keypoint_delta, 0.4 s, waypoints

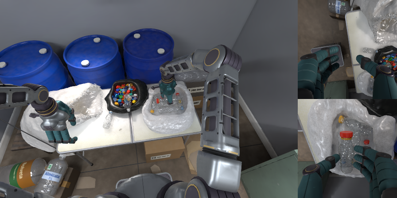R 160 1052 755, 12 99 2, -15 0 99, 54, tips 0 -44 231, 37 37 234, 0 39 234, -37 37 235. L -453 835 372, 0 100 0, 1 0 100, 68, tips 0 49 232, 37 -46 234, 0 -46 234, -37 -46 235. Camera 1222, 0 81 58, 100 0 0

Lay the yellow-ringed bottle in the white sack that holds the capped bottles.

R500559508497499515501499486t500524493i500488497m500485496r500491498 L500500500500500496500500505t500500500i500500500m500500500r500500500
